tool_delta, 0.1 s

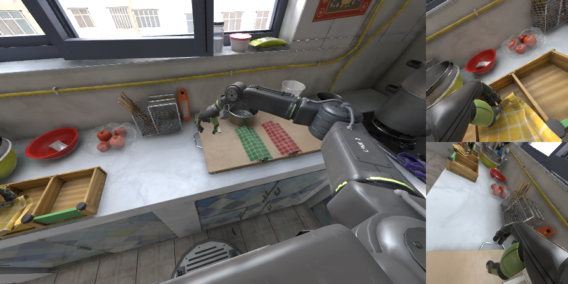R -23 451 476, 0 100 0, -96 0 27, 44, tips 15 17 124, 24 76 125, 6 76 125, -10 40 66, -21 39 60. L -720 519 174, 20 98 6, 25 1 -97, 0, tips 17 -45 121, 23 -59 125, 4 -56 124, -10 -43 56, -22 -42 51. Base. Head -15 48. Camera 605, 0 74 67, 100 0 0

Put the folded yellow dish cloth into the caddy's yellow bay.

R500500500500500500501t500500500i500500500m500500500l500500500 L500490507501494499500t502475487i498517493m502513493r500500500l500500500 B500500500 E499500
